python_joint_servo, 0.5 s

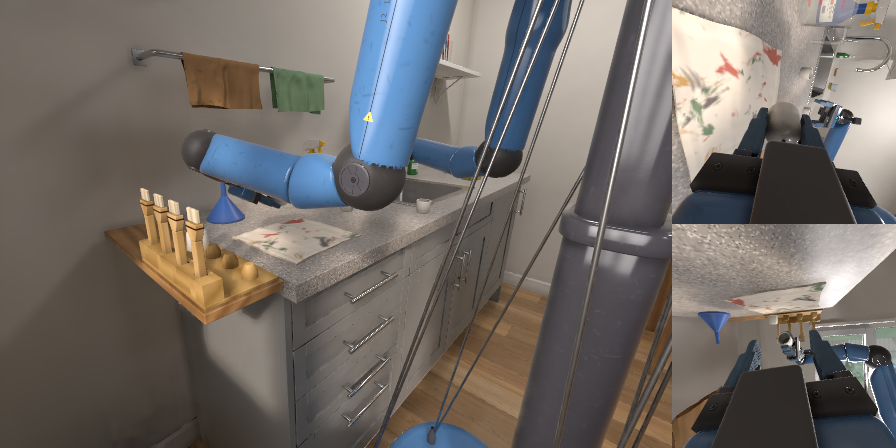R joints 21 0 96 63 -103 84, 445 -148 1025, 15 88 -46, -99 12 -10, 70. L joints 14 4 95 61 -96 0, 493 120 1036, 18 -85 -50, -2 -51 86, 45. Torso joints 829. Base. Camera -110 573 1199, 64 -70 -31, -74 -68 1
right.servo_j([0.367, -0.004, 1.684, 1.107, -1.796, 1.468])
right.gripper.move(0.070)
left.servo_j([0.246, 0.076, 1.655, 1.060, -1.678, -0.003])
left.gripper.move(0.045)
torso.move(0.829)
base.move(0.000, 0.000, 0.000)

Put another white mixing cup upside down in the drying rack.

right.servo_j([0.484, -0.046, 1.860, 0.819, -1.870, 1.394])
left.servo_j([0.233, 0.085, 1.778, 0.722, -1.714, 0.028])
left.gripper.move(0.042)
